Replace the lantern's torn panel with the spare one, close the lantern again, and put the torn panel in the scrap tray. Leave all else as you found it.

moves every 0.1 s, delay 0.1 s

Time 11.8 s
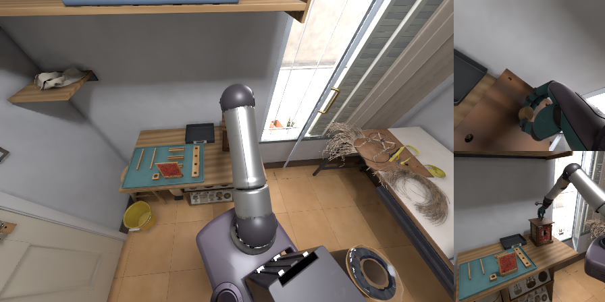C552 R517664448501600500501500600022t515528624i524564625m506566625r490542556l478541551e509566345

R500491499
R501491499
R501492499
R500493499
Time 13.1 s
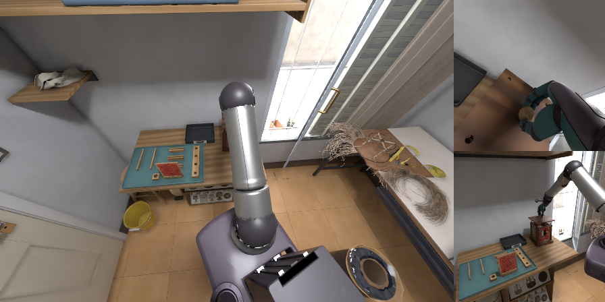C552 R517657447501600500501500600022t515528624i524564625m506566625r490543556l478542551e509563343

R490492457
R488495450
R488497447
R487498446500500500500
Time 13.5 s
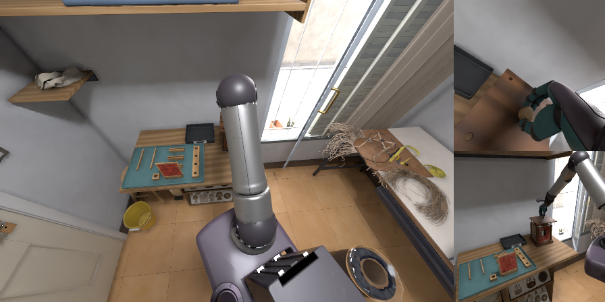C552 R513655433501600500501500600022t516528624i524564625m505565625r490543556l478542551e507554334

R487499446
R487499446
R487499446500500499500
R487500446
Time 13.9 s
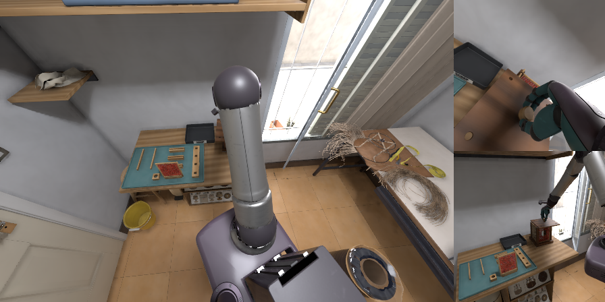C552 R508655414501600501501499600021t516528624i524564625m505565625r490543556l478542551e506545322

R487504447
R489510450500500500500t502526491
R492523460
R495537472
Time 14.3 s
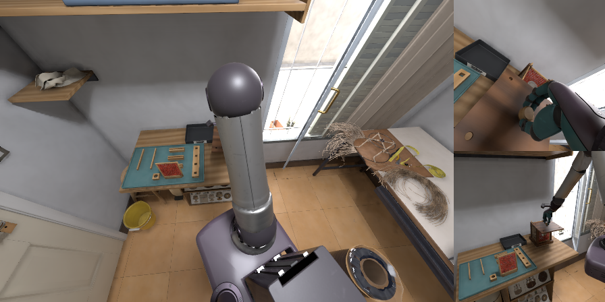C552 R501652402501600501500499600021t516528624i524564625m505565625r490543556l478542551e503534316

R498548485
R500552494
R500553498
R501553500e513533549
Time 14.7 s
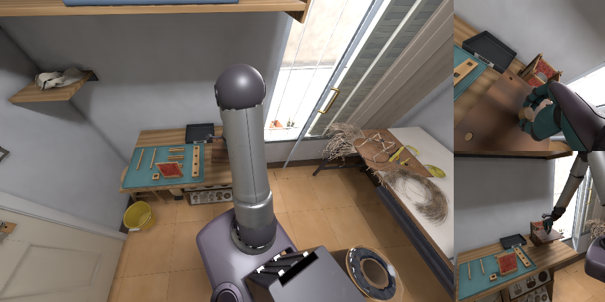C552 R500668397502600501500499600021t516528624i524564625m505565625r490543556l478542551e506538325

R501553499
R501553499
R501553499t501525491
R500553499
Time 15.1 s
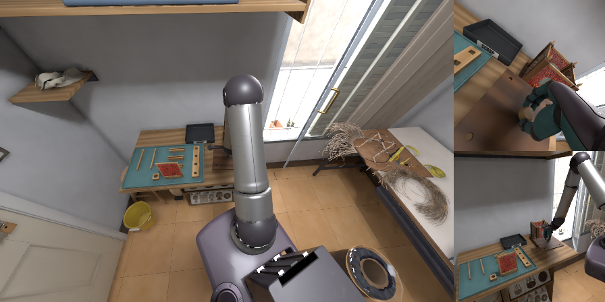C552 R503692392502600501501499600021t516528624i524564625m505565625r490543556l478542551e511555336

R501549499
R500545499
R501536499
R501527499
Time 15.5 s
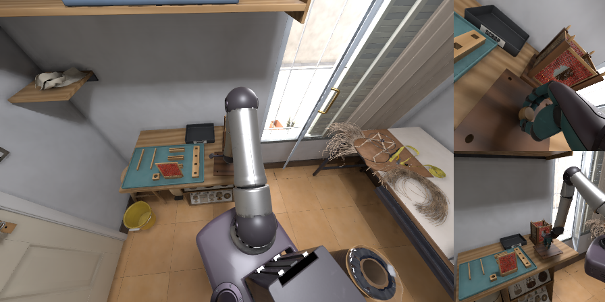C552 R503710392501600501501499600021t515528624i524564625m505565625r490543556l478542551e512570349

R501515499
hold
hold
hold
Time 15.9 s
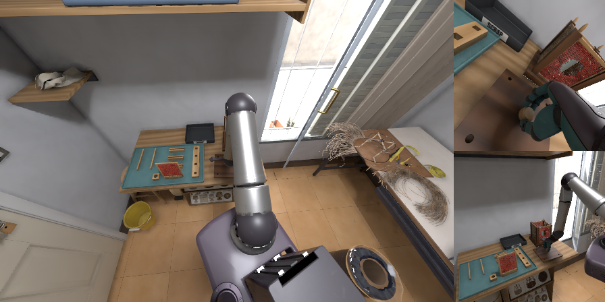C552 R503716392501600501501499600021t515528624i524564625m505565625r490543556l478542551e512577353

hold
R500500499
R500502499
R500504499
R500505499
R500505499
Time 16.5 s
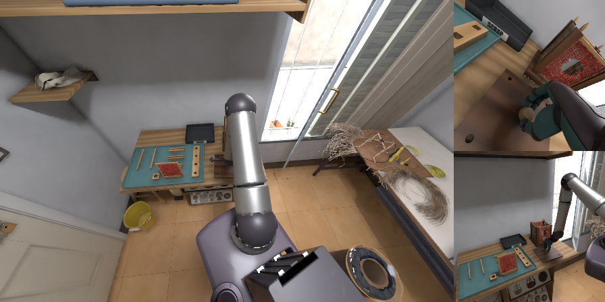C552 R503717392501600501501499600021t515528624i524564625m505565625r490543556l478542551e512579353

R500504499
R500503499
R501502499
R501502499
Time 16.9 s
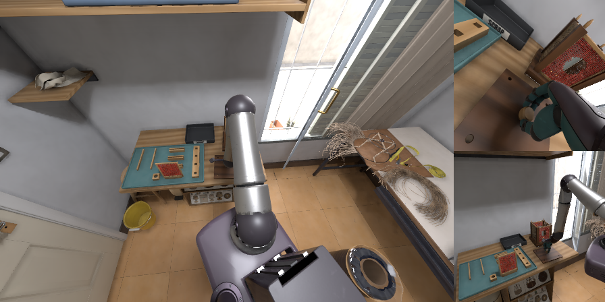C552 R503718392501600501501499600021t515528624i524564625m505565625r490543556l478542551e512580354

R501502499
R500502499
R500502499
R500499499
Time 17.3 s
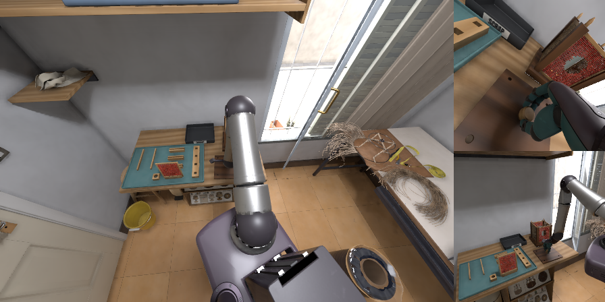C552 R500714396501600501500499600021t515528624i524564625m505565625r490543556l478542551e510576359

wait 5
Rt501513496i499493498m501493497
Rt500499500i500499500m500499500
Rt500498500i500502500m500502500
Rt500496500i500504500m499504500
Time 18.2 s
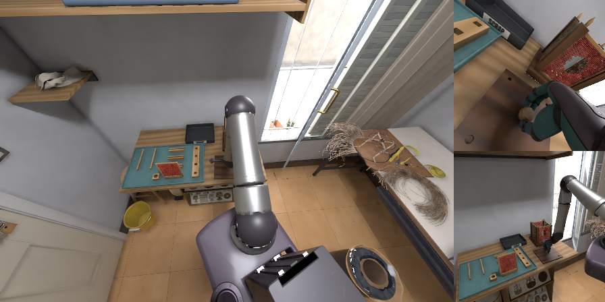C552 R503719392501600501501499600023t515527624i524564625m506565625r490543556l478542551e512581354

Rt500491500i500511500m500511500r500499502l500499501
Rt500489500i499513500m500513500r500498506l501497503
Rt500493500i499509500m501508500r500499504l500499504
Rm501502500r500499503l501499503
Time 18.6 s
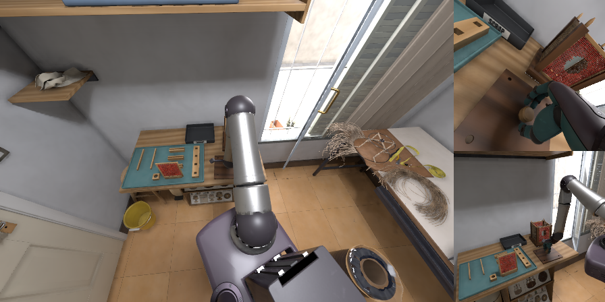C552 R503719392501600501501499600041t515519624i524574625m505575625r490541558l478541552e512581354

Rr500499505l500501504
Rl501499505
Rr500500504
hold
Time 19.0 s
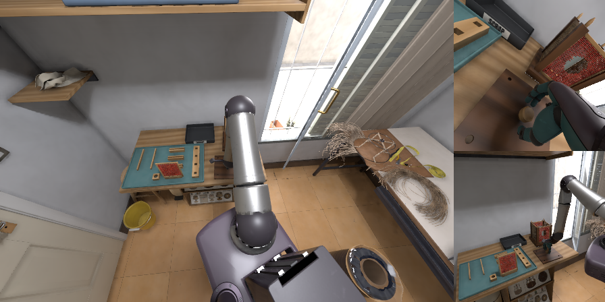C552 R503719392501600501501499600047t515516624i524578625m506577625r490540564l478540557e512581354

Rr500500501
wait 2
R500492499
R500483499
R500471499
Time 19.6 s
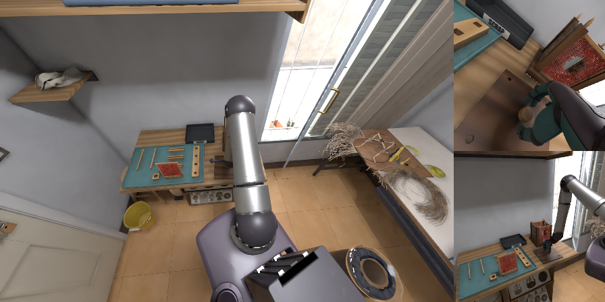C552 R503718391501600501501499600047t515516624i524578625m506577625r490540566l479539559e512580354

R501462500500500501500
R501454503
R502449506
R503448512
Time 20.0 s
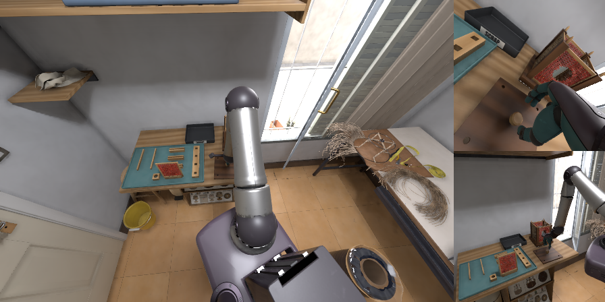C552 R503705392501600501501499600047t515516624i524578625m506577625r490540566l479539559e513569348

R504449517499500500500
R505450522
R507450524
R507450524
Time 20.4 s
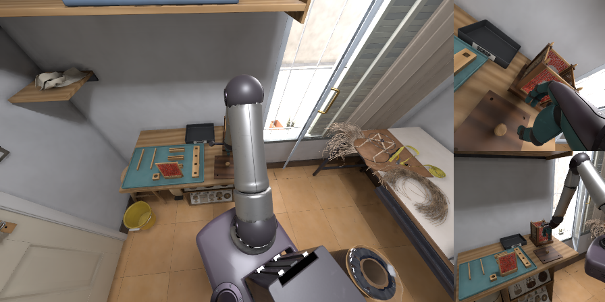C552 R501682403501600500500500600047t515516624i524578625m506577625r490540566l479539559e510551342

R508451525
R509454528
R511460533
R514472539
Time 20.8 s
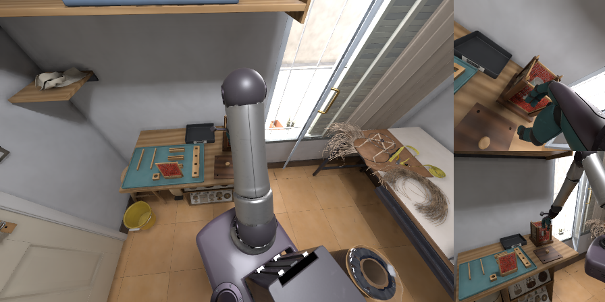C552 R504666413500600500500500600047t515516624i524578625m506577625r490540566l479539559e508543334

R518485544
R520498544
R520505541
R516506532
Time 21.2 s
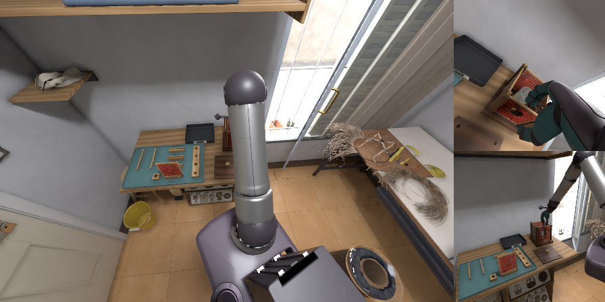C552 R510661428501600500500500600047t515516624i524578625m506577625r490540566l479539559e510546337

R512505524
R506502513
hold
hold
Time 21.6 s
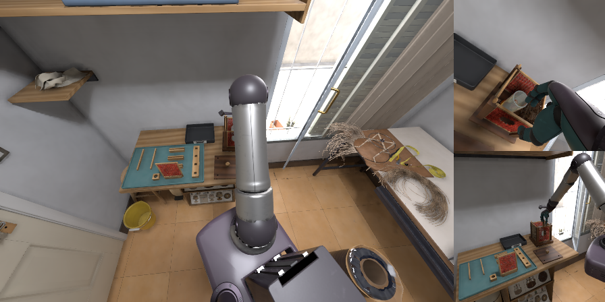C552 R516668431501600500501500600047t515516624i524578625m506577625r490540566l479539559e515556338

R500500499
hold
Rt500506500i500495500m500494500
R500502499t500502500i500499500m500499500
R500505499t501511499i500495500m500495499r500500499l500500499
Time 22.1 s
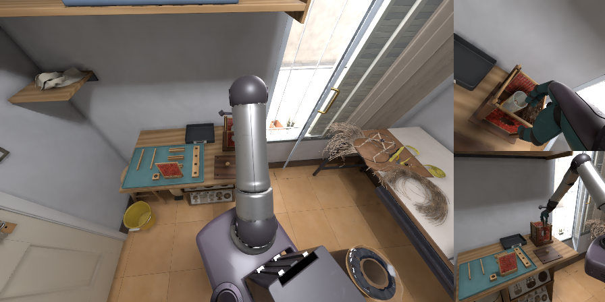C552 R516668431501600500501500600045t515517624i523577625m506576625r490540566l479539559e515557338

R501509499500500501500t500503500i500496500m500495500r499500500l500500501
R501512500t500503500m500496500l500500501
R501514500t500501501i500496501m500496501r500500501l500500501
R500516500t500502500i500496500m500497500
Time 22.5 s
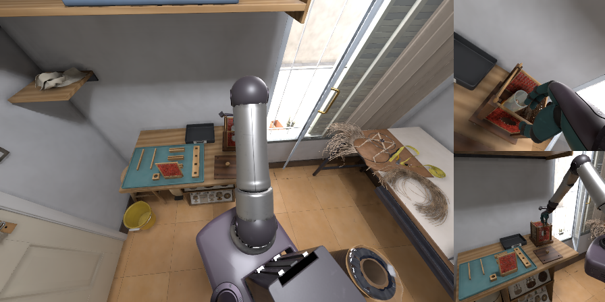C552 R516671431500600500501500600033t515523624i523571625m506570625r490540566l479539560e516558340

R500516499t500503500
R500515499t500510498i500495499m500495498r500500499l500500499
R500513499t500501500i500499500m500499500r500501500
R500509499t500505499i500497499m500497499r500500499
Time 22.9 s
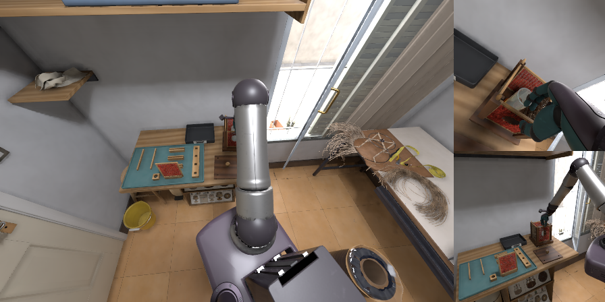C552 R516677431500600500501500600025t515527624i523567625m506567625r490540566l479539560e517561342

R500505499t500496501i500501500m500502501r500500501
hold
Ri500502501
hold
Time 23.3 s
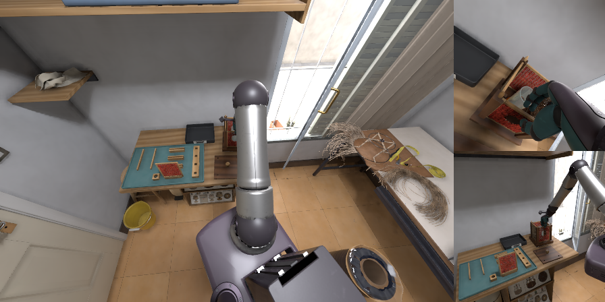C552 R516679431500600500501500600024t515528624i523566625m506566625r490540566l479539559e518563344

hold
R502500498t500505500i500495500m500495500
R503500498
R503500498i500495500m500495500
Rt500504500i500495500m500495500
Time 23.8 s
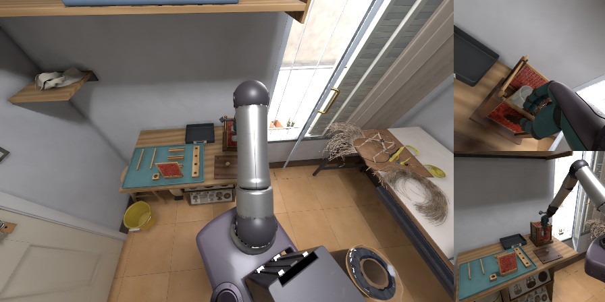C552 R517679431500600500501500600018t515530624i524563625m506563625r490540566l479539559e518563344

Ri500495500m500495500
Rt500503500i500495500m500495500
Rt500504500i500494500m500495500
Ri500495500m500495500
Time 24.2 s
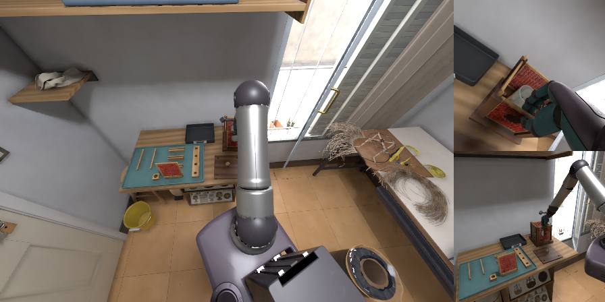C552 R517680431500600500501500600009t516534624i524557626m506557625r490540566l479539559e518563344

Rt499504500i500494500m500495500
Rt499500500i500497500m500499500
Rt500507498i499497498m500498498r500500499
Rt501514495i498495497m500495497r500500497l501500498
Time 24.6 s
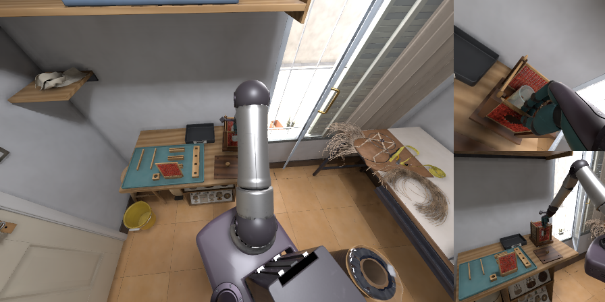C552 R517679431500600500501500600004t515535625i524553626m506554626r490540566l479539559e518563344

Rt502518493i498493496m499493496
Rt502516494i498492497r500500497l501501497
Rt502516494i498491496m499492496r500500497
Ri498491497r500500497l500500498
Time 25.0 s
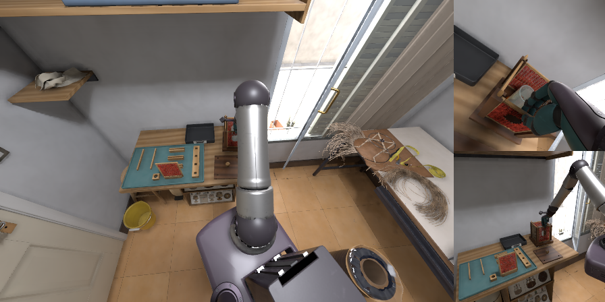C552 R517680431500600500501500600001t515538624i523554625m506554625r490540563l479540556e518563344

R500498499r500500497l500500498
R500496499r500500497l500500498
R500495499
R500495499r500501497l500501498
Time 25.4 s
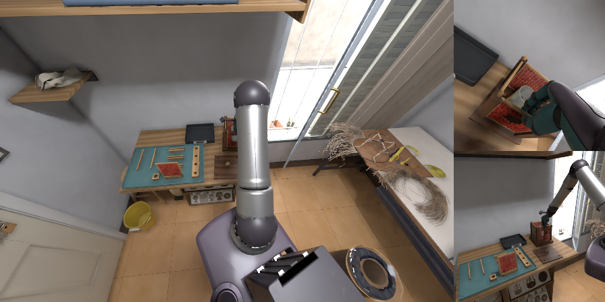C552 R517679431500600500501500600001t515537624i523553626m506554625r490540560l479540554e518562343

R500494499
R500493499
R500492499r499501499l500501499
R500492498
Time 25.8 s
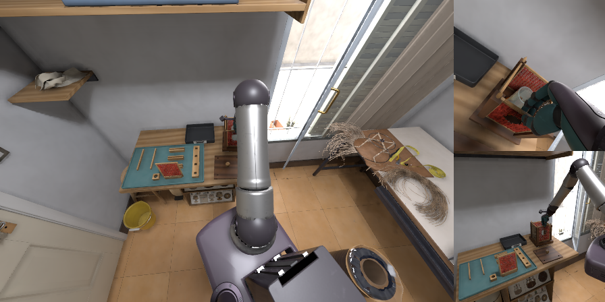C552 R517677431500600500501500600001t515537624i523553626m506554625r490541557l479541552e518561343

R500491499
R500491499r500501499l500501499
R500492499
R500492498
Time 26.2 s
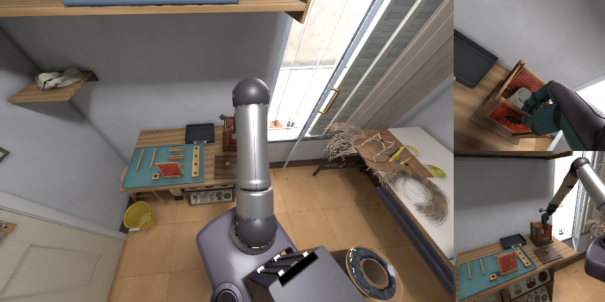C552 R517675431500600500501500600001t515537624i523553626m506554625r490542557l478542551e517560341

R500493498
R500492499
R500492499
R500491499
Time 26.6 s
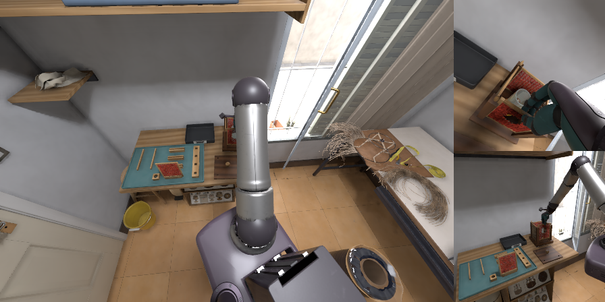C552 R516672431500600500501500600001t515537624i523553626m506554625r490542556l478542551e517558340

R500492499
R500492499
R500492499
R501492499
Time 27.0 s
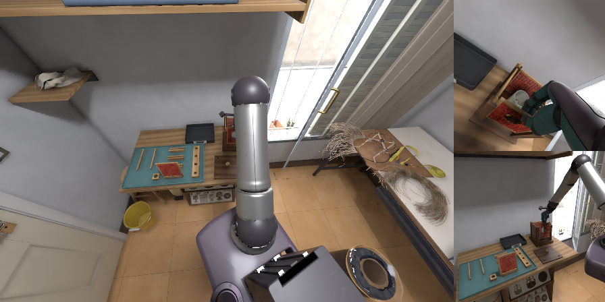C552 R516670431500600500501500600001t515537624i523553626m506554625r490542556l478542551e516557339

R501492499
R501492499
R500492499
R500492498
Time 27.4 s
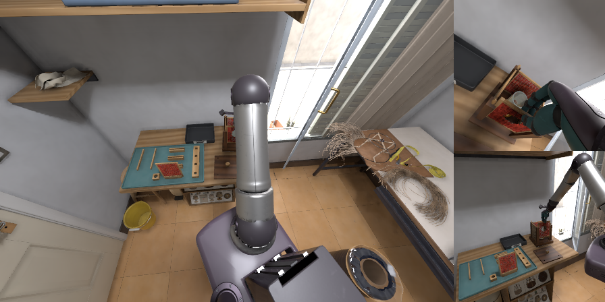C552 R516667431500600500501500600001t515537624i523553626m506554625r490542556l478542551e516556338

R500492498
R501492498
R500492499
R500492499
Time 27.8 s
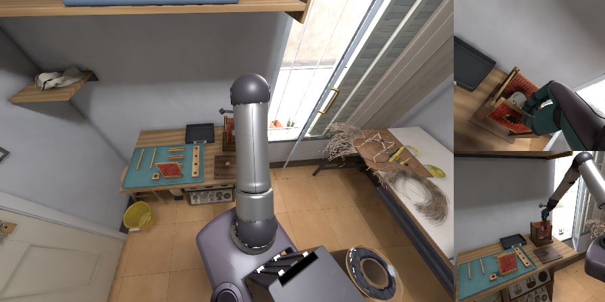C552 R517665431500600500501500600001t515537624i523553626m506554625r490542556l478542551e516555337

R500492499
R501492499
R501492499
R501492499
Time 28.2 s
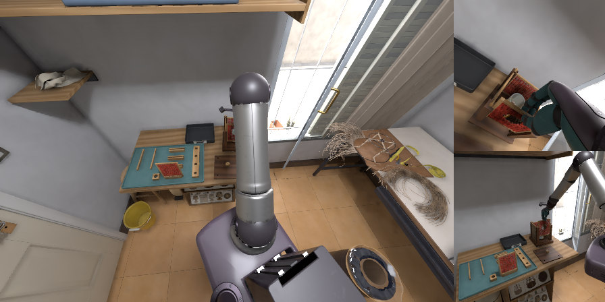C552 R517662431500600500501500600001t515537624i523553626m506554625r490542556l478542551e515554336

R500492499
R500492499
R500492499
R501492499
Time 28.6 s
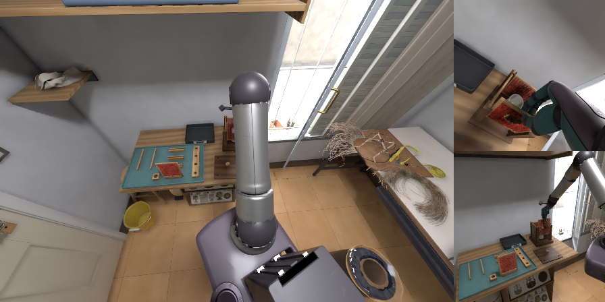C552 R516660431500600500501500600001t515537624i523553626m506554625r490542556l478542551e515553334

R501492499
R500492499
R500492499
R500492499
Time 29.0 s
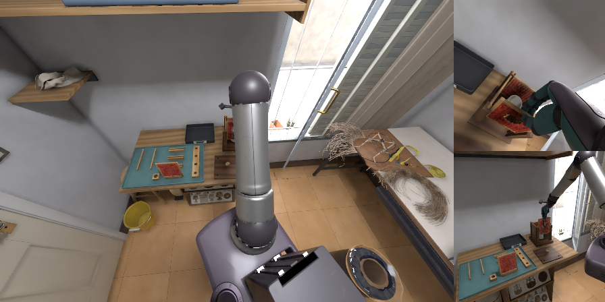C552 R516657431500600500501500600001t515537624i523553626m506554625r490542556l478542551e515552333

R501492499
R501492499
R501492499
R500492499
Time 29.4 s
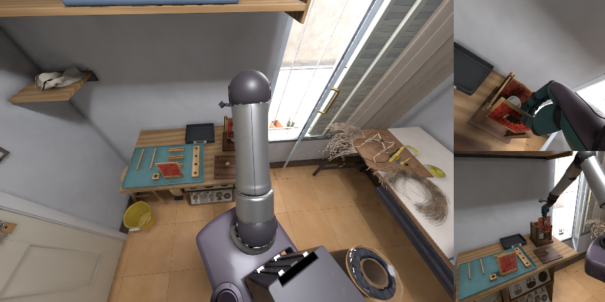C552 R517655431500600500501500600001t515537624i523553626m506554625r490542556l478542551e514551332

R500492499i498491496m500493497r500501500
R500492499
R500492499
R500492499
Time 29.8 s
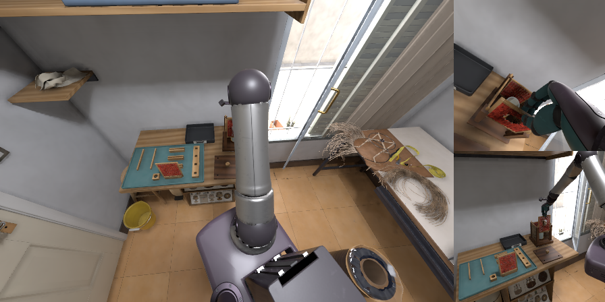C552 R517653431500600500501500600001t515537624i523553625m507554625r490543556l478542551e514550331

R500492499
R500491499
R501491499
R501491499
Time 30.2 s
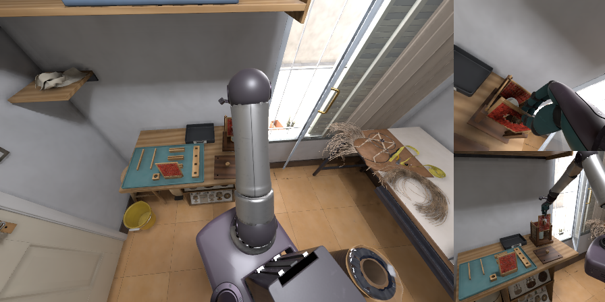C552 R516650431500600500501500600001t515537624i523553625m507554625r490543556l478542551e514549330

R501492499
R500492499
R500492499
R500492499
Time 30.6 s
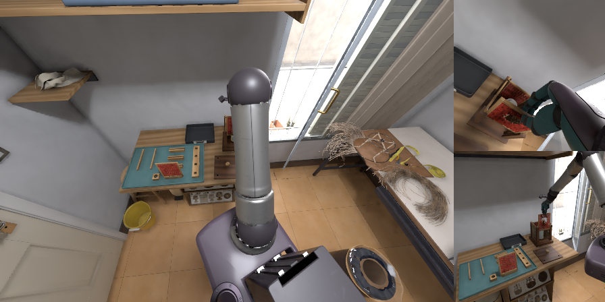C552 R516647431500600500501500600001t515537624i523553625m507554625r490543556l478542551e514548329

R501492499
R501492498
R501492498
R500492498
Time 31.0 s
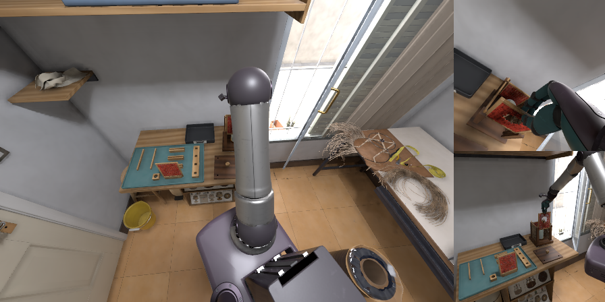C552 R517645431500600500501500600001t515537624i523553625m507554625r490543556l478542551e513547328

R500493499
R500493499
R500493499
R500492499
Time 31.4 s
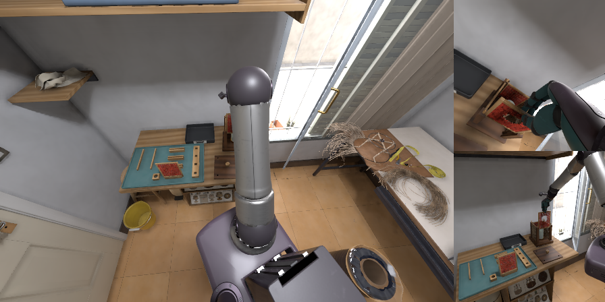C552 R517643431500600500501500600001t515537624i523553625m507554625r490543556l478542551e513547327

R501491499
R501491499
R501491499
R500492499
